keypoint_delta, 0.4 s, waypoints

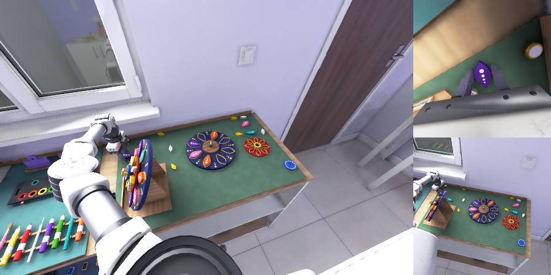R -429 661 535, 0 100 2, -4 -2 100, 40. Base. Camera 1439, 0 71 71, 100 0 0

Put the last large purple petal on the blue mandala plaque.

R500494501499499514500500482 B500500500
